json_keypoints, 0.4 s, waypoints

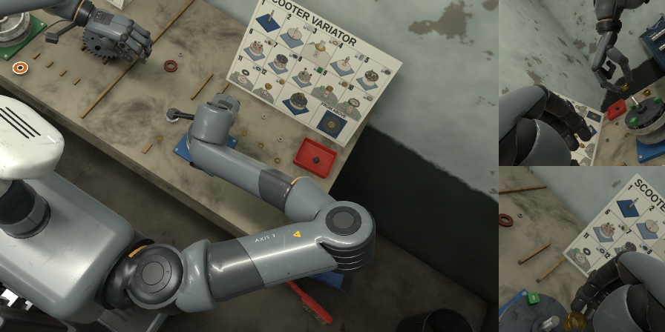R 495 -74 163, 0 0 -100, 98 18 0, 16, tips 17 29 124, 25 63 124, 6 60 125, -14 43 56. L 519 190 186, 16 -51 -84, -25 81 -54, 31, tips 17 -23 123, 26 -70 124, 6 -71 125, -15 -71 121. Base. Camera 23 -277 1106, 41 7 -91, 52 -84 17
{"right": {"points": [495.6, -73.2, 282.7, 477.9, -77.0, 162.8, 513.0, -70.4, 162.7], "thumb": [16.5, 29.4, 123.6], "index": [25.0, 63.4, 124.2], "middle": [5.6, 59.9, 124.9], "ring": [-13.5, 42.6, 56.0]}, "left": {"points": [499.9, 251.6, 287.4, 512.9, 210.6, 172.4, 525.6, 169.3, 200.0], "thumb": [16.8, -22.8, 123.5], "index": [25.7, -70.4, 124.4], "middle": [5.6, -70.6, 124.8], "ring": [-14.7, -71.1, 121.1]}, "base": [0.0, 0.0, 0.000]}

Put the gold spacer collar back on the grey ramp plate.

{"right": {"points": [494.9, -57.4, 269.3, 485.0, -59.2, 149.3, 505.6, -55.4, 149.3], "thumb": [17.5, 39.3, 121.3], "index": [25.0, 58.6, 122.8], "middle": [5.6, 55.2, 123.0], "ring": [-13.4, 42.6, 56.0]}, "left": {"points": [499.8, 251.4, 287.1, 512.8, 210.3, 172.3, 525.4, 169.4, 199.6], "thumb": [16.7, -22.8, 123.5], "index": [25.8, -69.8, 124.3], "middle": [5.6, -70.4, 124.8], "ring": [-15.1, -71.0, 121.1]}}
